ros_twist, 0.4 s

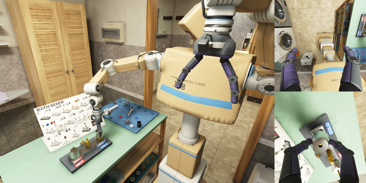R 325 -477 113, 0 0 -100, 50 87 0, 46, tips 0 -31 146, 0 31 147. L 386 120 595, 1 0 -100, 0 -100 0, 126, tips 0 75 146, 0 -74 147. Base. Camera 800 212 759, -72 -57 -40, -62 78 1

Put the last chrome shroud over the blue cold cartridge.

right_twist: {linear: {x: -0.002, y: 0.000, z: -0.022}, angular: {x: 0.00, y: 0.00, z: 0.00}}
right_gripper: {position: 0.031}
right_thumb: {thumb_x: 0.000, thumb_y: 0.000, thumb_z: 0.000}
right_index: {index_x: 0.000, index_y: 0.000, index_z: 0.000}
left_twist: {linear: {x: 0.000, y: 0.000, z: 0.000}, angular: {x: 0.00, y: 0.00, z: 0.00}}
left_gripper: {position: 0.126}
left_thumb: {thumb_x: 0.000, thumb_y: 0.000, thumb_z: 0.000}
left_index: {index_x: 0.000, index_y: 0.000, index_z: 0.000}
cmd_vel: {linear: {x: 0.000, y: 0.000}, angular: {z: 0.000}}
